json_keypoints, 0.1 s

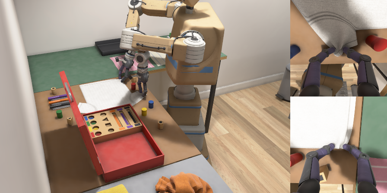R 389 -162 16, 34 16 -93, 42 -91 0, 21, tips 0 -19 146, 0 19 146. L 249 1 17, 0 0 -100, 42 -91 0, 19, tips 0 19 146, 0 -17 147. Base. Camera 209 1382 905, 1 -83 -55, -100 -3 1
{"right": {"points": [347.6, -180.9, 127.7, 380.0, -143.6, 16.4, 397.2, -180.7, 16.5], "thumb": [0.0, -18.7, 145.6], "index": [0.0, 18.9, 145.9]}, "left": {"points": [249.4, 0.2, 137.0, 257.7, -17.2, 17.0, 241.1, 18.3, 17.1], "thumb": [0.0, 18.8, 145.7], "index": [0.0, -17.0, 146.7]}, "base": [0.0, 0.0, 0.000]}

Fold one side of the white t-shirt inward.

{"right": {"points": [345.6, -177.8, 126.3, 379.0, -143.6, 14.9, 393.4, -174.6, 14.9], "thumb": [0.0, -14.7, 146.7], "index": [0.0, 14.9, 146.9]}, "left": {"points": [249.2, 0.2, 136.0, 255.6, -13.2, 15.9, 242.5, 15.0, 16.1], "thumb": [0.0, 14.8, 145.7], "index": [0.0, -12.0, 146.7]}, "base": [0.1, 0.0, 0.000]}
